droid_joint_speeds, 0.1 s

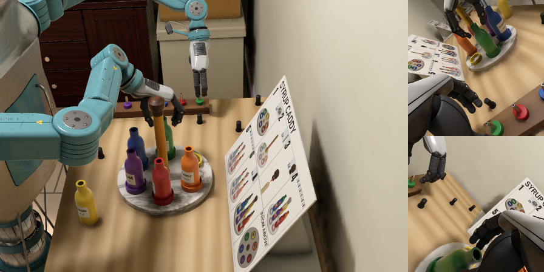R joints 82 -19 -93 84 37 -90 84, 397 201 136, 5 -4 -100, 95 30 3, 43, tips 15 17 124, 24 75 125, 6 76 125. L joints 95 77 -112 81 135 -57 -85, 435 441 85, 0 0 -100, -37 93 0, 47, tips 15 -16 124, 24 -78 126, 6 -78 125. Torso joints 324. Base. Camera 789 -874 1026, -20 74 -64, 97 23 -4

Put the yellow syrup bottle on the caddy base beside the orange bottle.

[0.02, 0.00, 0.03, 0.02, 0.02, -0.03, -0.01, 0.54, 0.000, 0.000, 0.000, 0.000, 0.000, 0.000, 0.000, 0.000, 0.000, 0.00, 0.00, 0.00, 0.00, 0.00, 0.00, 0.00, 0.50, 0.000, 0.000, 0.000, 0.000, 0.000, 0.000, 0.000, 0.000, 0.000, 0.000, 0.000, 0.000, 0.00]
